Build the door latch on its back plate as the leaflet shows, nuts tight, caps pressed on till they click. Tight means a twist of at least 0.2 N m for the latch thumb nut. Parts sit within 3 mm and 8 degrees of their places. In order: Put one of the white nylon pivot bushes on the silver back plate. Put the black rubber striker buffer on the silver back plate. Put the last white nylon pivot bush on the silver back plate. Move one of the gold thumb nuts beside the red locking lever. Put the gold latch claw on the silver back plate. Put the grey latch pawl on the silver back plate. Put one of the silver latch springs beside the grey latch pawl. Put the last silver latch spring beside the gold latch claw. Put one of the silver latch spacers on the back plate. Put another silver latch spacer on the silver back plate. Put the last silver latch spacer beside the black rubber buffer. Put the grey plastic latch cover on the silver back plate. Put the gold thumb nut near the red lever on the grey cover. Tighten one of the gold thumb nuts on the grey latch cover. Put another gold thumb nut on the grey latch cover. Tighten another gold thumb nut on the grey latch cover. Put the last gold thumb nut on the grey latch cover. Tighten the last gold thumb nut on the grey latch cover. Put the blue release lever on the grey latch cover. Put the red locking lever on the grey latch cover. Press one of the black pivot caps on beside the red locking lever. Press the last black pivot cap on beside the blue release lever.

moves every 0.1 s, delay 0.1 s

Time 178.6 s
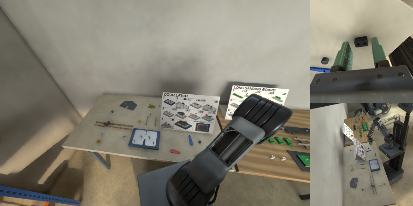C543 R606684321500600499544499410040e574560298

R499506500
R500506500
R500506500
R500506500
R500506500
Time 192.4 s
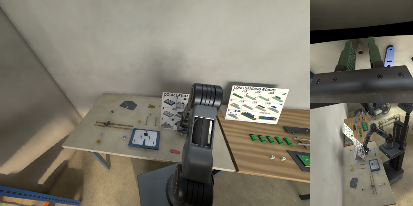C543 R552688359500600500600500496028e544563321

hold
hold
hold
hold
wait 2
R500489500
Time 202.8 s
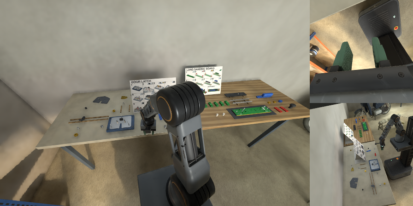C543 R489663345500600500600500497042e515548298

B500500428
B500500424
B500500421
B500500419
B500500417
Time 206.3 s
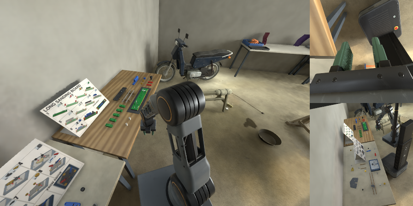C543 R489663345500600500600500497042e515548298

B558500500
B551500500
B543500500
B532500500
B520500500
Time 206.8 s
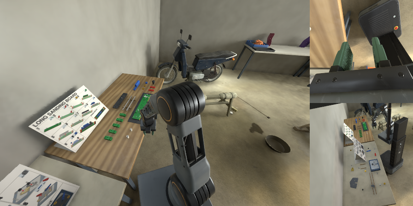C543 R489663345500600499600500497042e515548297

B508500501
B501500506
B499500514
B499500524
B500500534
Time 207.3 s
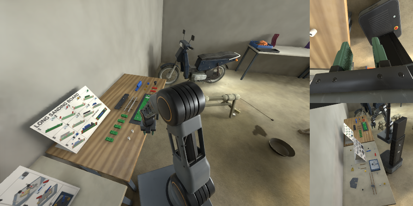C543 R489663345500600500600500497042e515548298

B500500542
R499500500 B500500550
B500500557
B500500563
B500500568
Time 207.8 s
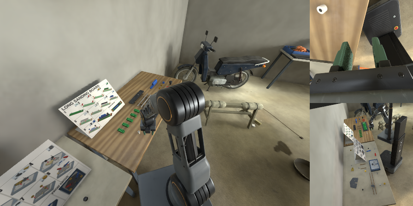C543 R489663345500600500600500497042e515548298

R500500499 B500500573
B500500577
B500500579
B500500580
B500500581
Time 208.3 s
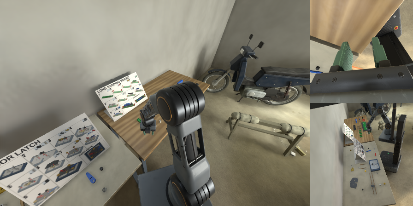C543 R489663345500600500600500497042e515548298

B500500580
B500500578
B500500574
B500500570
B500500564
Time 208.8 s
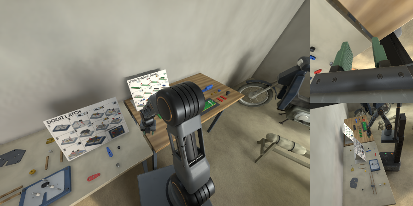C543 R489663345500600500600500497042e515548298

B500500558
B500500551
B500500544
B500500535
B500500526
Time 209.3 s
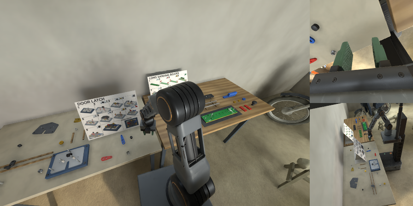C543 R489663345500600500600500497042e515548298

R501500501 B500500516
B500500507
hold
hold
B500500500
B507500500
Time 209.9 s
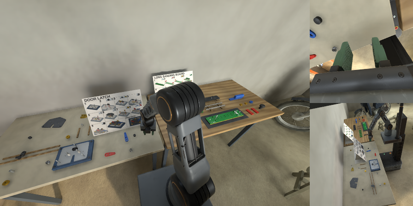C543 R489663345500600500600500497042e515548298

B521500500
B536500500
B546500500
B549500500
B545500500
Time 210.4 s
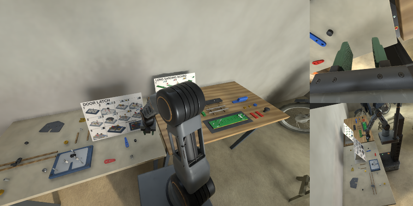C543 R489663345500600500600500497042e514548300

B535500500
B521500500
hold
hold
hold
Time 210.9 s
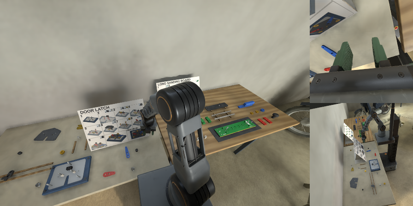C543 R489663345500600500600500497042e515548298

hold
R496491504498502500500
R493479507496506500500
R490468512493511501500
R488460516489516502500
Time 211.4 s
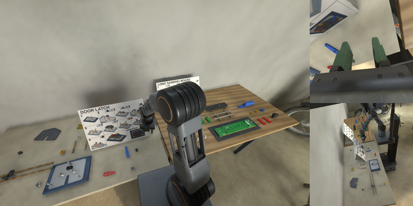C543 R487657347500600495600500491042e516547297

R485455516486520503500
R482453515484523505500
R481453516483525507500
R482453519483527509500
R481454521483528511500
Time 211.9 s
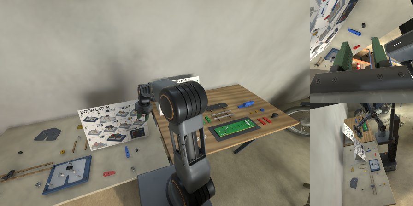C543 R478632356483594471587500451042e517549301

R478456523484528513500
R475463530485528515500
R474470538487528516500
R475477545490527516500
R475484549492525516500
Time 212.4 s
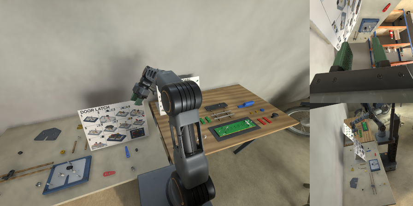C543 R465611373444576467551500414042e518556312

R475491552494522515500
R476498554496519513500
R478505551498514509500
R481514547499508505500
R486530536500504503500
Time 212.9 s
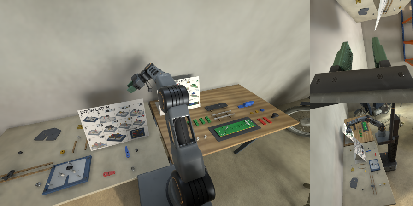C543 R452608400421558483520499402042e514574329

R491545524
R496552511
R499556503
R500555499
R500553498
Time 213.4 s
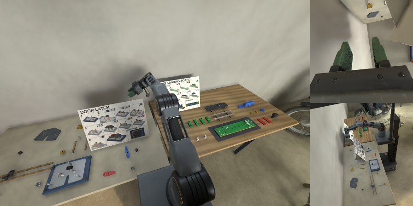C543 R449634408419557485518499402042e512589337

R500552498
R499553499
R500552500
R501550500
R502543499
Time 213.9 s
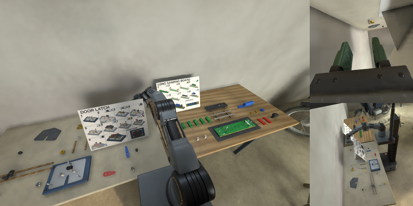C543 R449663408419557485518499402042e511603341

R501533498
R500521499
R499512500
R499506500
hold
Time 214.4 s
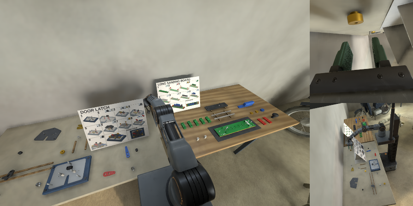C543 R449676407419557485518499402042e510611342

hold
hold
R500502500
R500505500
R500506501
R500506501
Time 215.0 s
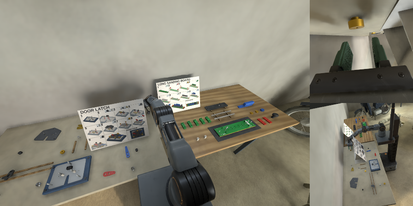C543 R449678408419557485518500402042e510613342

R499505501
R499505501
R500506500
R500505500
R500505500
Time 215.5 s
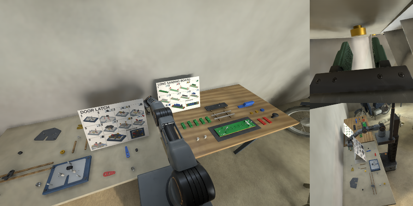C543 R449681408419557485518500402042e510616342

R500506500
R500506500
R500505500
R500505500
R501506499
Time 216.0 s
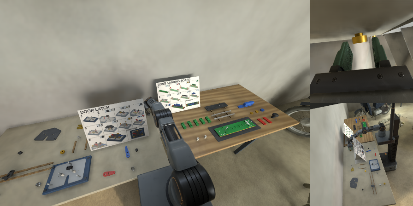C543 R448684408419557485518500402042e510619342

R501506499
hold
hold
R500500500501500499460
R500500500500500499460
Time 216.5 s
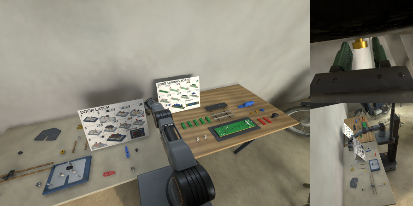C543 R449686408419558486518500402042e510619342

R500500500500500500460
R500500500
hold
R500500500500500500466
hold
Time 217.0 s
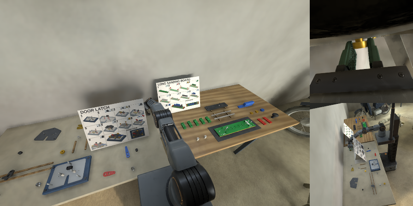C543 R449686408419557486518500402025e510619342

hold
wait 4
R500490501
R500479502
R500465502
R500455501
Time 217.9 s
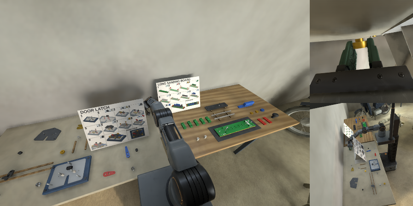C543 R449680408419558486518500402025e510612342

R500448500
R500446500
R500445502
R500444502
R499443502
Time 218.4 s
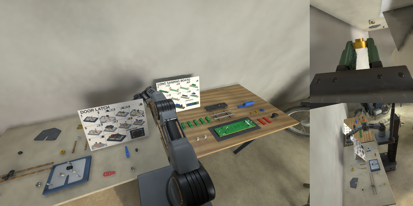C543 R449651409420558486517500402025e511594338

R499444501
R499445499
R500447496
R502450488
R504455478
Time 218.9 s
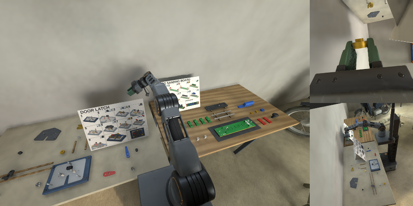C543 R449620408420558486517500402025e512581333

R507467465
R509481454
R509493448
R508500446
R506505446
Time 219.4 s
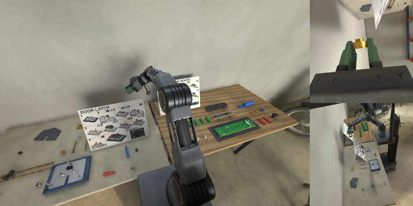C543 R453608385419557486517500401025e518555312

R504508447
R499515450
R492523453
R486530458
R482533462500498500500
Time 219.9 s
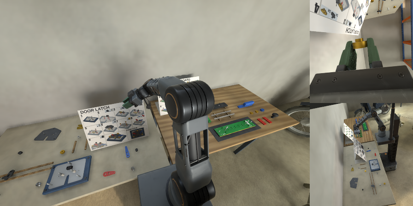C543 R452616358419557486517500402025e519546296

R479534466500496500500
R476535468499495500500
R476535470500494500500
R477534470500494500500
R477536469500494500500
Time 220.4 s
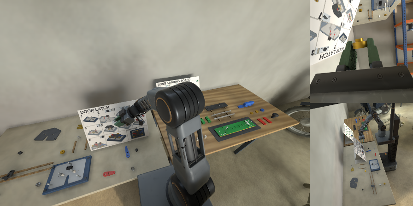C543 R439635339421557479526500403025e511549298

R476538468500494500500
R475538468500493500500
R476537469500493500500
R477537471500494500500
R477539472500496500500
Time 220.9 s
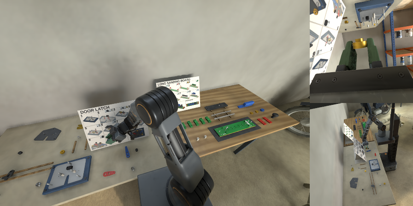C543 R426656322424558469538500407025e495559303

R478542475500497500500
R479543479
R484539485
R490532490
R494521495
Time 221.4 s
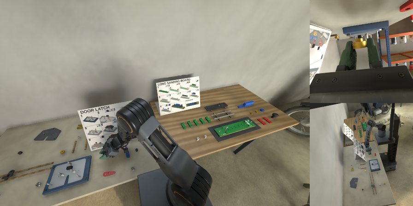C543 R415678310426558466541500409025e480574306

R496512498
R498505500
hold
hold
hold
R500502500
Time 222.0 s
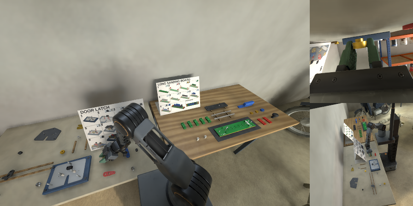C543 R414683309426558466541500409025e478577306

R500504500
R500505501
R501504501
R501503501
R500502500
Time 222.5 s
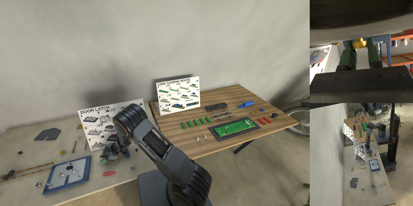C543 R414686309425558466541500409025e477579307

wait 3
R501500500500500500515
R501500500500500500512
R500500500
hold
hold
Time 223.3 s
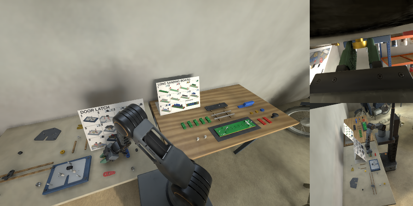C543 R414686309425558466541500409034e477579307

hold
R500495500
R500486500
R503474501501498499500
R508461503502493496500
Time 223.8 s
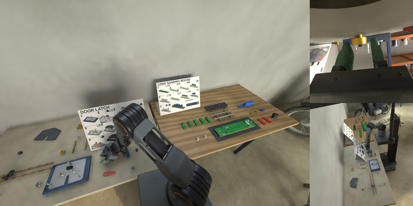C543 R414682309426558466541500409037e480574305

R518460506504488493539
R532469510506484490500
R544480514508480488500
R551489517511476486500
R553494519513473486500
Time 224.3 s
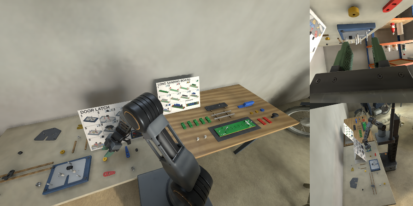C543 R430665314448573456565501424049e494559303

R553497519515472487500
R553499520517472488500
R553501520518471490500
R552501520519471492500
R551500520520472494500
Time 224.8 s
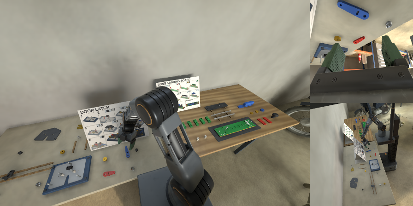C543 R459664325487593466595501468076e503553300

R550499519519474496500
R548498518517476497500
R544497517514479499500
R540497515511484500500
R531498512508490500500
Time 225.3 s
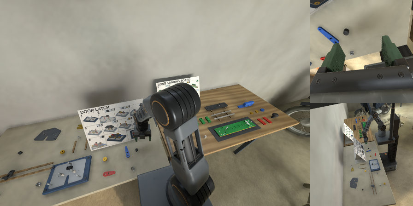C543 R485663335500600494599501511076e515546294

R519499508505494500500
R510500504
R504500501501499499500
hold
hold
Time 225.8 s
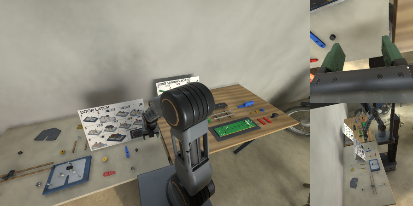C543 R492662338500600500598500519076e517545293

hold
B497500500
B487500500
B474500500
R501499498 B461500500
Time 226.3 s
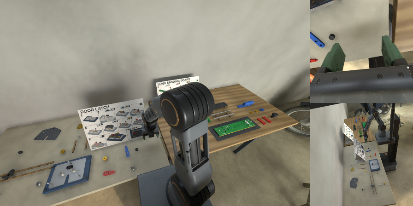C543 R492663338500600500598500519076e518546290

B450500500
B444500500
B441500500
B441500500
B444500500
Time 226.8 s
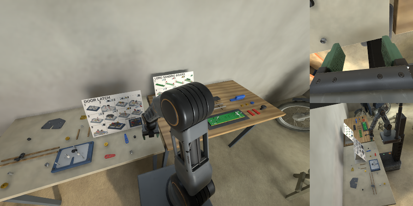C543 R492663338500600500598500519076e518546290

B451500501
B461500501
B474500500
B488500500
B497500503
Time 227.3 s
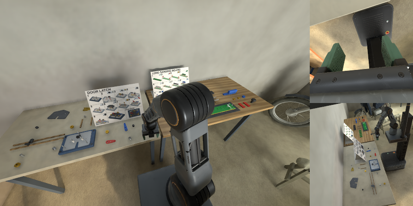C543 R492662338500600501598500519076e517546293

B501500509
B501500518
B500500526
B500500533
B500500540
